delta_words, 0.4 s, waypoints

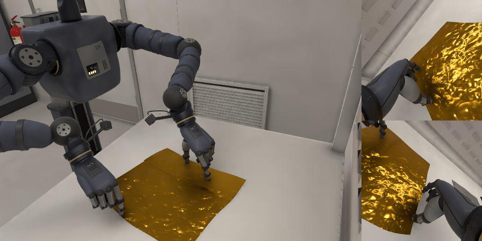R -224 516 491, 1 100 -1, 74 -1 -67, 48, tips 15 4 125, 15 90 126, 6 44 74, -10 40 66, -22 39 59. L 9 516 611, 0 100 -1, -60 1 80, 58, tips 15 3 124, 15 -97 125, 6 -44 74, -10 -40 66, -21 -39 60. Camera 1381, -4 49 87, 100 8 0

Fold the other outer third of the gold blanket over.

R down 3 close 5t500505499i500495500m500500499l501500500 L right 4 down 4 near 4 tipaway 0 open 14t501510498i501491498m499500500r500500500l501500499
